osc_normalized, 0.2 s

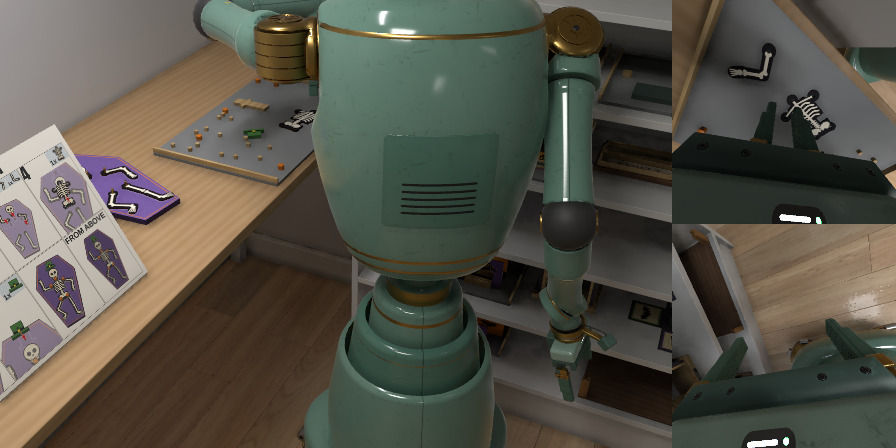R -29 -339 468, 0 -29 -96, -84 52 -16, 110. L 572 197 848, 0 0 -100, -100 5 0, 23. Base. Camera -1196 189 1648, 83 -2 -56, -3 -100 0

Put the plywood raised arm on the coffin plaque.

[0.000, 0.000, 0.000, 0.000, 0.000, 0.000, -1.00, 0.129, -0.190, -0.010, -0.004, 0.001, -0.057, 0.59, 0.000, 0.000, 0.000]
